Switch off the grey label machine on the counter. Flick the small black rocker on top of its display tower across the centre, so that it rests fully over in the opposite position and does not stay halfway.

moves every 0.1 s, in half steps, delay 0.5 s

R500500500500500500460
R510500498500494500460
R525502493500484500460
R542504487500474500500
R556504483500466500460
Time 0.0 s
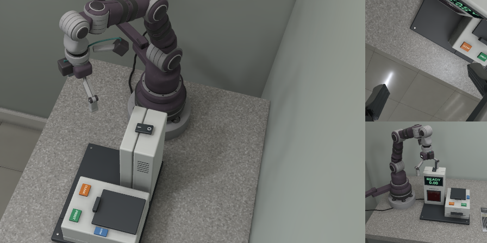C555 R463709411500600500553500415092e496676443

R563506479500462500460
R566506480500460500460
R566506480500460500460
R566506480499458498460
R567508478501458497460
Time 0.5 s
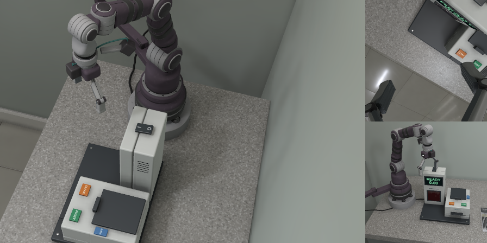C555 R468710410500600500561500421076e498676444

R567510478501458497465
R565510479500460500500
R565510479500460500500
R559510479500464500500
R549510482499470498500
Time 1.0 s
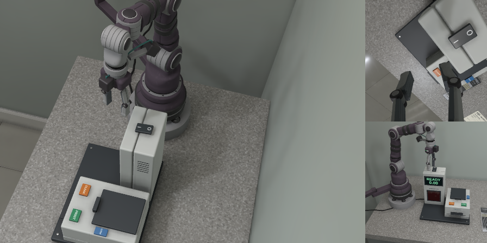C555 R482711406500600500582500443031e503674447

R532508488499478498500
R516504492
hold
hold
hold
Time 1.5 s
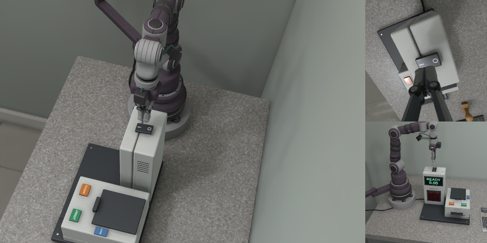C555 R497713402499600500595501470000e505674448

R499518498
R500536500
R500544500
R501536502
R500522500
hold
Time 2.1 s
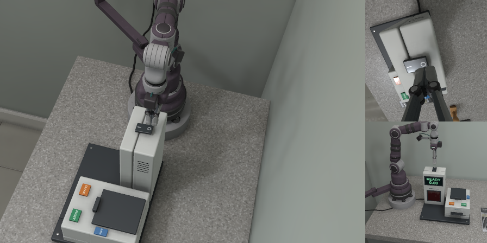C555 R500714400500600500597500477000e506674447

hold
hold
R500482500
R500460500500500500540
R500442500500500500540
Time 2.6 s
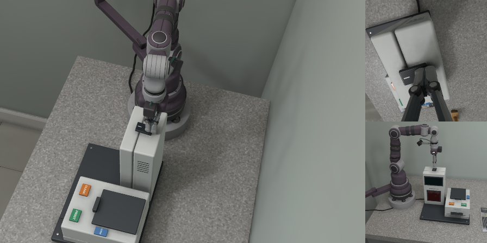C555 R500721400500600500597500477000e506674448

R500438500500500500540
R501442502500500500540
R501460502500500500540
R500482500500500500540
R500496500502500499540
R500500500500500500540
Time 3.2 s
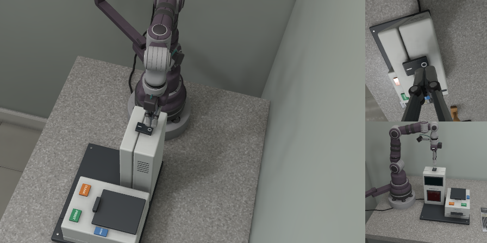C555 R499714400500600500597500477000e505674448

R500498500500500500540
R500498500500500500540
R500500500500500500538
hold
hold
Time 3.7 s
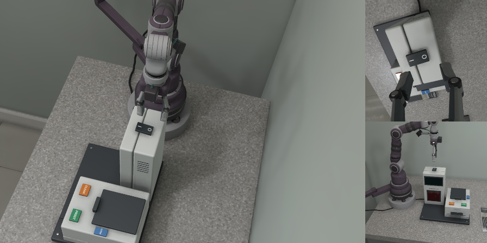C555 R500708400500600500597500477041e505675446

hold
hold
hold
hold
hold
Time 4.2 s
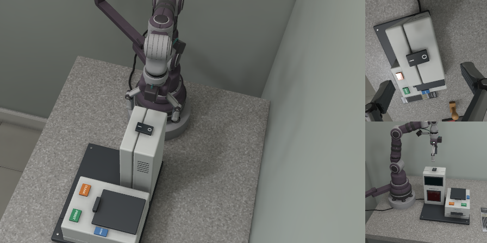C555 R500708401500600500597500477085e505675446

hold
hold
hold
hold
hold
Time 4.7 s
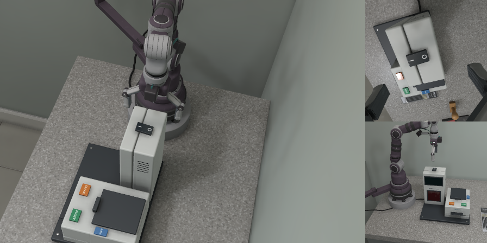C555 R500708401500600500597500477092e505675446

hold
hold
hold
hold
hold
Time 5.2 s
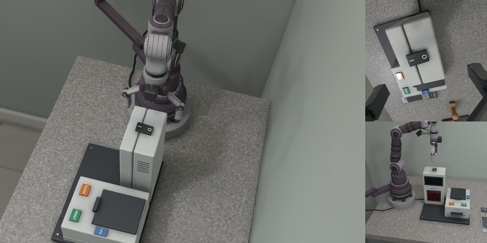C555 R500708401500600500597500477092e505675446

done
